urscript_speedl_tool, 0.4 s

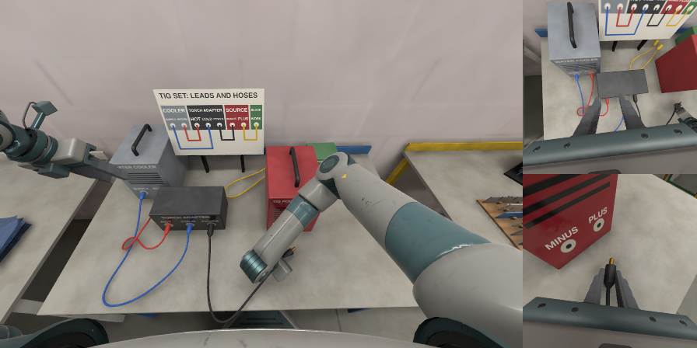R 104 791 246, 46 81 36, 62 0 -79, 24. L -415 429 349, 16 92 35, 98 -18 3, 42. Base. Head 0 50. Camera 1649, 0 77 64, 100 0 0

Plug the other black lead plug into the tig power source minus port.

speedl(in_tool([0.020, -0.009, -0.035, 0.41, -0.01, -0.55]), a=5) # right
rq_move(254) # right
speedl(in_tool([0.000, 0.000, 0.000, 0.00, 0.00, 0.00]), a=5) # left
rq_move(171) # left
set_base([0.000, 0.000, 0.000])
set_head([0.00, 0.00])
